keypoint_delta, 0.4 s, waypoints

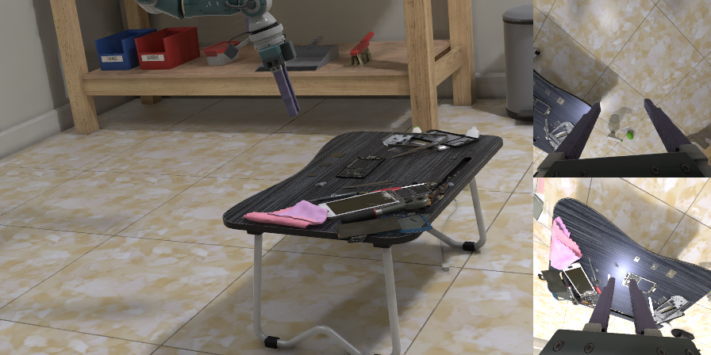R 0 445 1781, 22 97 -7, 16 3 99, 26. L -69 346 2216, 0 100 0, -30 0 95, 80. Camera 608, -4 31 95, 99 12 0

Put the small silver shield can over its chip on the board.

R515539552513491481539488472 L500503500
